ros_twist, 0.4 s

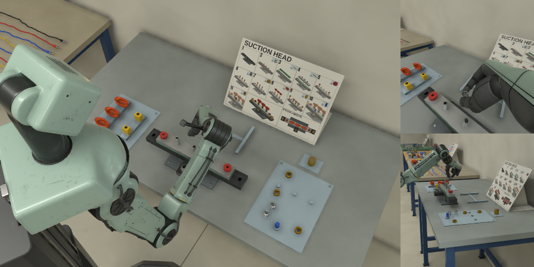R 430 328 175, -34 34 -88, 68 73 2, 5, tips 20 39 148, 21 72 150, 8 54 75, -13 52 68. Base. Camera 104 -464 1326, 24 54 -81, 89 -45 -4

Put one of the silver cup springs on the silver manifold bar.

twist: {linear: {x: -0.107, y: 0.034, z: -0.007}, angular: {x: 0.26, y: 0.32, z: -0.04}}
gripper: {position: 0.000}
thumb: {thumb_x: 0.001, thumb_y: -0.005, thumb_z: 0.001}
index: {index_x: -0.001, index_y: 0.007, index_z: 0.002}
middle: {middle_x: 0.000, middle_y: 0.000, middle_z: 0.000}
ring: {ring_x: 0.000, ring_y: 0.000, ring_z: 0.000}
cmd_vel: {linear: {x: 0.000, y: 0.000}, angular: {z: 0.000}}
